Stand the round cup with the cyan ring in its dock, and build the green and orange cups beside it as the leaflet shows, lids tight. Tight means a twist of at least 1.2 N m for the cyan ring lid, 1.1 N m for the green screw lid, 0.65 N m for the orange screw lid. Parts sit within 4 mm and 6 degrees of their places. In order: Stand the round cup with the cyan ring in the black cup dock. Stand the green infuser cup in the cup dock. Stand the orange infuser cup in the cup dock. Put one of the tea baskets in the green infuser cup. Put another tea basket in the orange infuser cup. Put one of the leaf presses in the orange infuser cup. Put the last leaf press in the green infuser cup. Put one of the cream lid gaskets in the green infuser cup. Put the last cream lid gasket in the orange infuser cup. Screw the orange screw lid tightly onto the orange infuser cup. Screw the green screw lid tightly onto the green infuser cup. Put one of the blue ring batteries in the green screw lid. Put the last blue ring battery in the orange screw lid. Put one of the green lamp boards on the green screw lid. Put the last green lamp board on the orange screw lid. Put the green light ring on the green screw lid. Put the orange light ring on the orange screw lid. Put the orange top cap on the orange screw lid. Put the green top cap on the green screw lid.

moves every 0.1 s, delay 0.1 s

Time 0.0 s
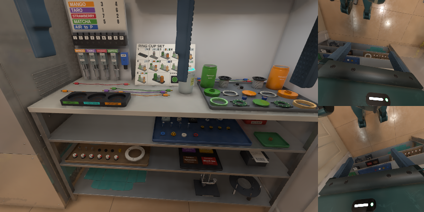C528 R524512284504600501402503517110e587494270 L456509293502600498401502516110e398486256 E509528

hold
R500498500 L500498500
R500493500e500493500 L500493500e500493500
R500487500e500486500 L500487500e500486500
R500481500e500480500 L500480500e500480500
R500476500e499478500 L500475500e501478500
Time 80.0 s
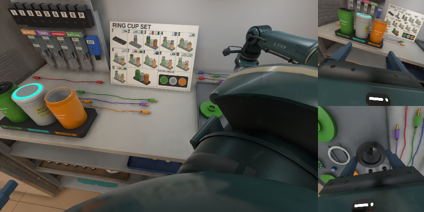C545 R588602381501600497517503599083e604541309 L403589277499516599600501501105e393556150 E452546

R500480500e500502500
R500480500
R500486500
hold
hold
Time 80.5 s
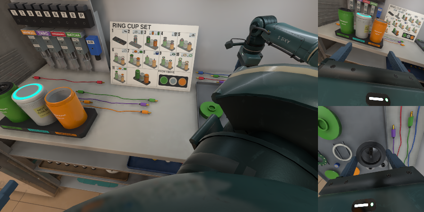C545 R588595381501600497517503599083e604541308 L403589277499516599600501501105e393556150 E452546

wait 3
R499500500
hold
R499499501
hold
R500499500
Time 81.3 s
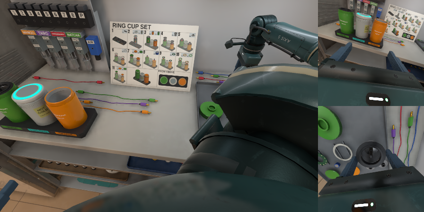C545 R588595381501600497517503599083e604541309 L403589277499516599600501501105e393556150 E452546

R498499499
R487497496
R472494492
R456490487
R445486484e497500506
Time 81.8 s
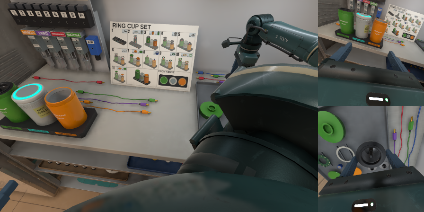C545 R583594380501600497517503599083e604541308 L403589277499516599600501501105e393556150 E452546

R440484484e493502512
R439483484e490501517
R439484484e487498521
R439485484e484497524
R440485485e480496528
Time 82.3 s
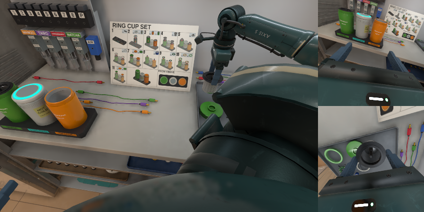C545 R552586372501600497517503599083e601540315 L403589277499516599600501501105e393556150 E452546

R440484486
R439485486
R438485486
R439484485
R440482484
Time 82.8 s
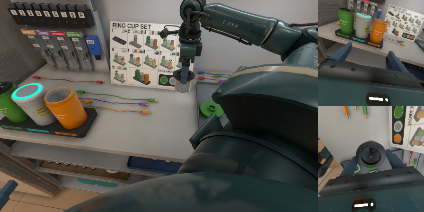C545 R521578365501600497517503599083e587538331 L403589277499516599600501501105e393556150 E452546

R440482485
R439482486e449487526
R441482486e447486522
R442482485e447485517
R441482484
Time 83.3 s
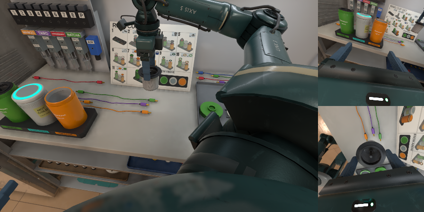C545 R489569357501600497517503599083e562533345 L403589277499516599600501501105e393556150 E452546

R440480485
R439482485
R438486484
R437490484
R437493485
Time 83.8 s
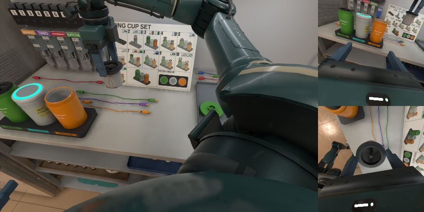C545 R457560349501600496517503598083e531526349 L403589277499516599600501501105e393556150 E452546

R438496486
R441500487
R449504489
R457506490
R469506493
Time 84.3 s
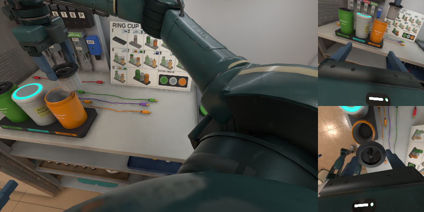C545 R426559341501600496517504598083e501523340 L403589277499516599600501501105e393556150 E452546

R480505496
R491503499
hold
hold
hold
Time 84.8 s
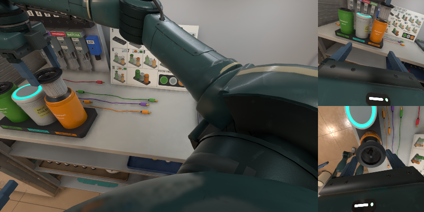C545 R417561339501600497517503599083e491523335 L403589277499516599600501501105e393556150 E452546

hold
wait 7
R498506500
R496512500
R497515500
R499514500
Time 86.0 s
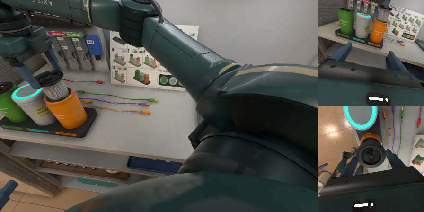C545 R416564339501600496517503599083e491524335 L403589277499516599600501501105e393556150 E452546

R500519500
R501525500
R501527500
R501523500
R500517499
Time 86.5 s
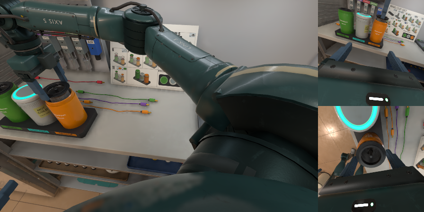C545 R416576339501600497517503599083e492530336 L403589277499516599600501501105e393556150 E452546

R500511499
R500505500
R500503500
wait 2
R500503500500500499514
R500503500500500499509
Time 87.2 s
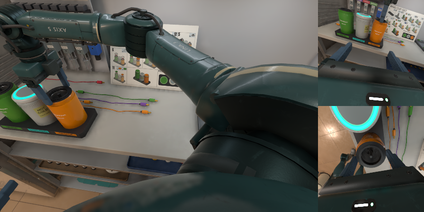C545 R416580339500600496517503599083e492532337 L403589277499516599600501501105e393556150 E452546

hold
R500503500
R501498500
R503488500
R512482502
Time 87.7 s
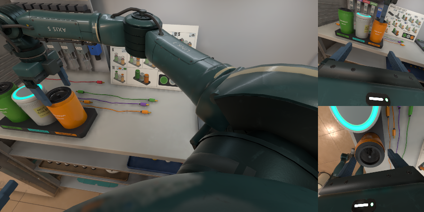C545 R416579339501600496517504598092e492532337 L403589277499516599600501501105e393556150 E452546

R526485504
R543495507500500500460e544496523
R557501508500500500460
R565505509500500500460
R567508511499500500460
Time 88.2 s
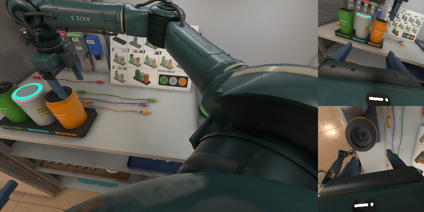C545 R432574342501600497517503599082e508529345 L403589277499516599600501501105e393556150 E452546

R566510512499500499464
R564511512
R564513511
R566515511
R566515510
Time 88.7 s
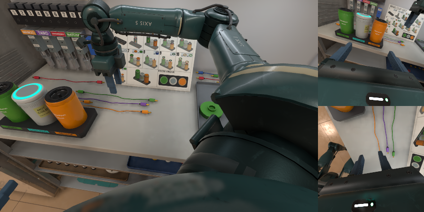C545 R470580348501600497517503599037e549535349 L403589277499516599600501501105e393556150 E452546

R566514510
R566514510
R565514511
R564514510
R564513509
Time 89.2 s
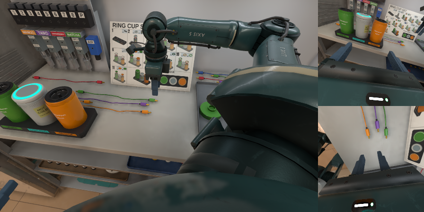C545 R504588353501600497517503599037e581538335 L403589277499516599600501501105e393556150 E452546

R565513509
R566512510500500500500e542502457
R565512511e536504456 Le500500500
R564512512e529503459
R563513512e522500463
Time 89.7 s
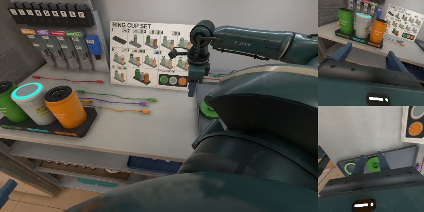C545 R538594358500600496517504599037e602539313 L403589277499516599600501501105e393556150 E452546

R563512511e518500466
R564511510e515499468
R565510509e511499473
R566510510e508500478
R566509510e506501483
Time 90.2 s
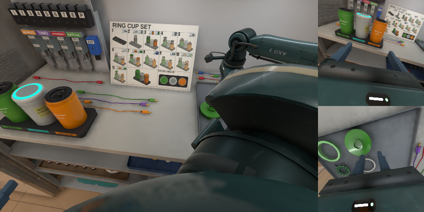C545 R568600363500600496517504599037e608539300 L403589277499516599600501501105e393556150 E452546

R567509510e503502489
R567509510e502502494
R562508510e500503499
R554508509e499502503
R540507507e498503505
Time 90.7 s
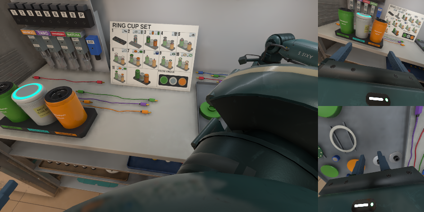C545 R603604367500600496517504599037e610540295 L403589277499516599600501501105e393556150 E452546

R527505506
R514503504
R505501502
hold
hold
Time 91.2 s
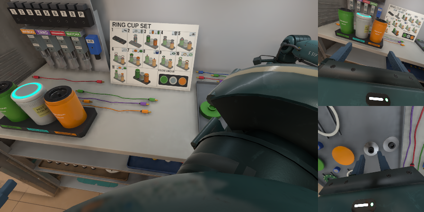C545 R616606370500600496517504599037e609540297 L403588277499516599600501501105e393556150 E452546

hold
hold
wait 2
R498511501
R496521501
R497522501
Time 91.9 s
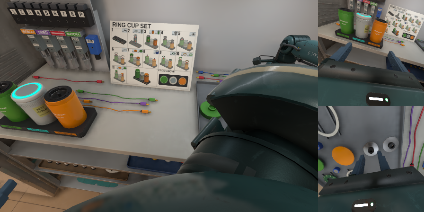C545 R616608370501600496517503599037e609540297 L403588277499516599600501501105e393556150 E452546

R499517500
R500509500
hold
hold
R500500500500500500473
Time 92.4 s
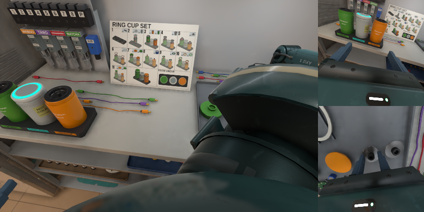C545 R615615370501600496517503599037e609542299 L403588277499516599600501501105e393556150 E452546

hold
hold
hold
hold
hold
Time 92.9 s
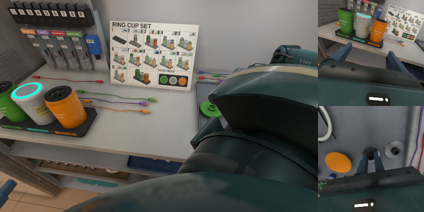C545 R615615370501600496517503599019e609542299 L403588277499516599600501501105e393556150 E452546

R500498500
R499490500
R499482500e501497497
R499481500e501498496
R500484501
R500492500
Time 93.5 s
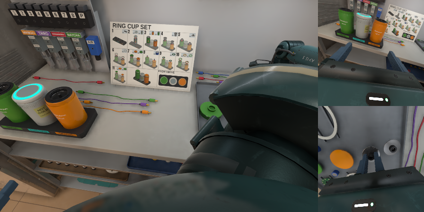C545 R614610370501600497517503599019e609542298 L403590277499516599600501501105e393557150 E452546

R500497500
hold
hold
R486496498
R470493495
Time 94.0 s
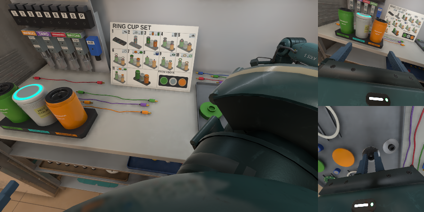C545 R614608370501600496517503599019e609542297 L403590277499516599600501501105e393557150 E452546

R453490492e503497492
R443489490e502498495
R437487489e500499500
R435485488
R433486489
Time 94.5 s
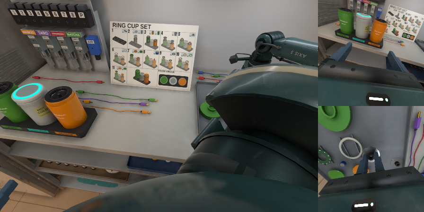C545 R587602366501600497517503599019e610539295 L403589277499516599600501501105e393556150 E452546

R432487490
R432487490e491501524
R433487489e488503529
R434487489e484502534
R434487490e479501538
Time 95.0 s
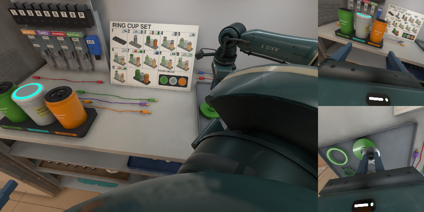C545 R552595360501600497517503599019e606538305 L403589277499516599600501501105e393556150 E452546

R434487491
R435486490
R435485489
R435484489
R435485490
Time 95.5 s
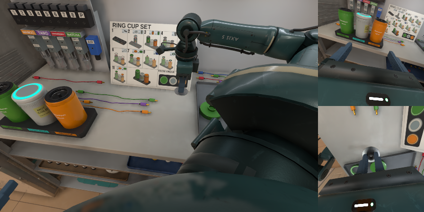C545 R518587355501600497517503599019e591538327 L403589277499516599600501501105e393556150 E452546

R436486489
R435484488e443492531
R434483488e440489527
R435482488e436491522
R436484488e436492515
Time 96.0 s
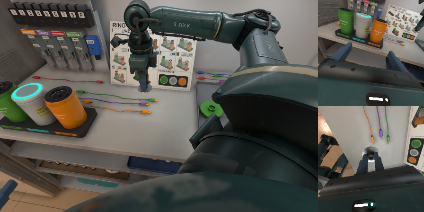C545 R484579349501600496517503599019e563535345 L403589277499516599600501501105e393556150 E452546

R434486489
R434486491
R434486491
R435489491
R434492490
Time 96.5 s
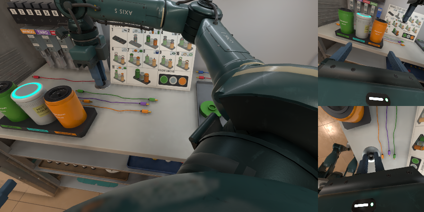C545 R449571344502600496517504599019e528530350 L403588277499516599600501501105e393556150 E452546

R435496490
R442501491
R452505493
R465507496
R477507498
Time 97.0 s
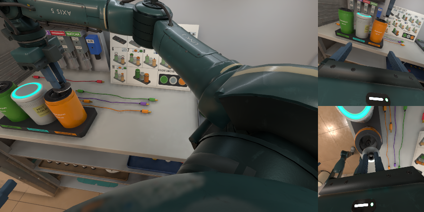C545 R420570339501600496517504598019e497527339 L403588277499516599600501501105e393556150 E452546

R489505501
R497502501
hold
hold
hold
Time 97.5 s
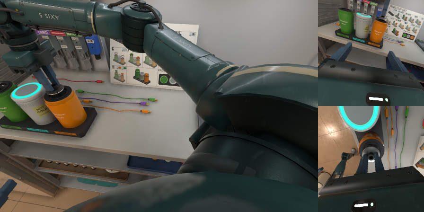C545 R416572339501600496517503599019e491528336 L403588277499516599600501501105e393556150 E452546

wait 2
R500507501
R500514501
R500518501
R500516501
R500517500
R500517501
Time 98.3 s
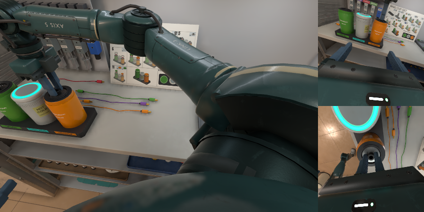C545 R415578339501600496517504599019e492531336 L403588277499516599600501501105e393556150 E452546

R500515501
R500512500
hold
hold
R500504500
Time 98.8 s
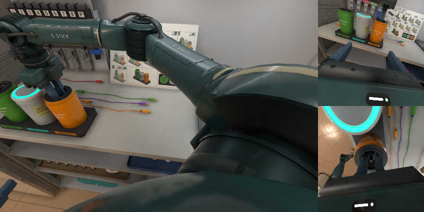C545 R415584340501600497517503599019e492534337 L403588277499516599600501501105e393556150 E452546

hold
R500504500500500500514
R500504500500500500506
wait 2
R500498501
R500487501
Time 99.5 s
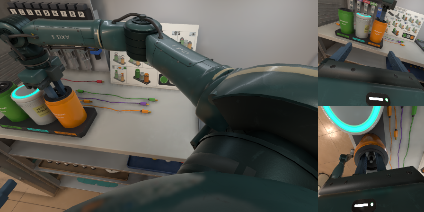C545 R415585339501600497516503599025e492535337 L403588277499516599600501501105e393556150 E452546

R500474500
R505470500
R513475502500502500500
R530485507500506500500
R546493510500509500512
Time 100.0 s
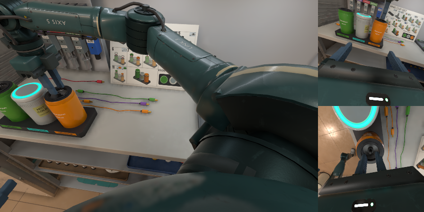C545 R418574340500600497518503598025e494530338 L403588277499516599600501501105e393556150 E452546

R558501513500511499500
R562506513499512499500
R564510512499512500500
R565512512499513500500e564504511
R566513513500513499500
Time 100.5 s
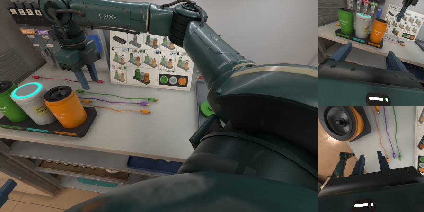C545 R446574346500600497536503593037e523531349 L403588277499516599600501501105e393556150 E452546

R566513514500513499500
R565515514499514499500
R565516515499515500500
R567516515500515500500
R567515514500515499500
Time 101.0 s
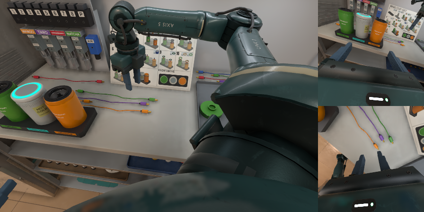C545 R480582353499600497558504581037e557535347 L403588277499516599600501501105e393556150 E452546

R567514514500516499500
R565513514500517499500
R564514513499517499500
R564515514499518500500
R564514515500518500500
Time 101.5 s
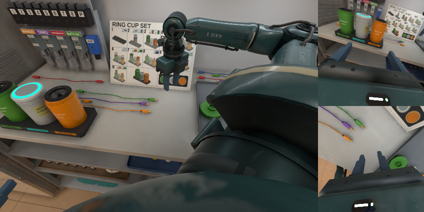C545 R514589361498600497579503561037e586538332 L403588277499516599600501501105e393556150 E452546

R564512516500518499500
R564511517500517499500
R563510518500517500500
R564510517500516500500e517500474 Le501500500
R564509516501516499500e513501479
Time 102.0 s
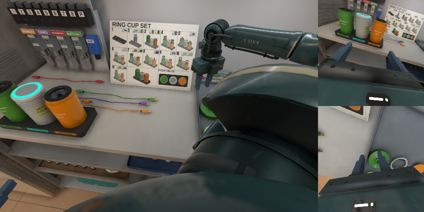C545 R548595370497600497594504533037e601537315 L403588277499516599600501501105e393556150 E452546

R563509516501515499500e510501482
R564510516500514500500e507500488
R565510517500512500500e504502493
R565509517500511499500e501501499
R563510518500510499500e496503505
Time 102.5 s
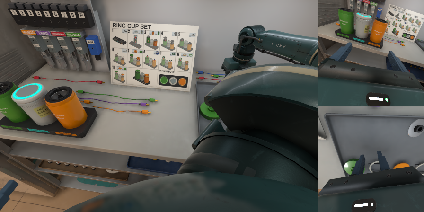C545 R582601379496600498600504507037e606538306 L403589277499516599600501501105e393557150 E452546

R560510519501509500500e493502513
R553510518501507500500e491504517
R545509516501505499500e489504519
R532507512
R520504509
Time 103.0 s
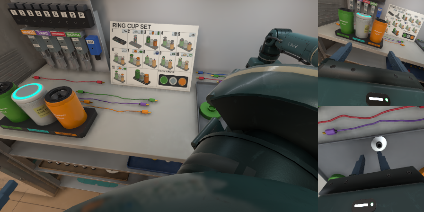C545 R614607388496600499600504492037e601540314 L403589277499516599600501501105e393556150 E452546

R509502505
hold
hold
hold
hold
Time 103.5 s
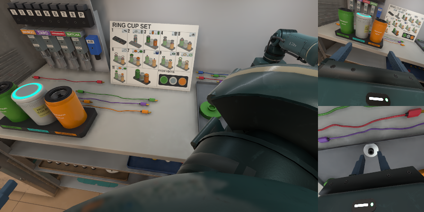C545 R618607389497600499600503492037e600540316 L403589277499516599600501501105e393556150 E452546

hold
hold
R499510500
R499520499
R499521500
R500515501
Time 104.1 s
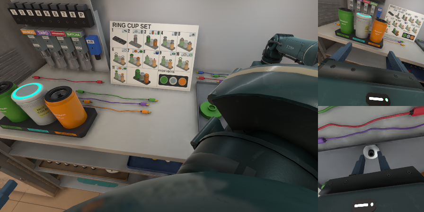C545 R617613389497600499600503492037e599541317 L403589277499516599600501501105e393556150 E452546

R500508501
hold
hold
R500500500500500500473
hold
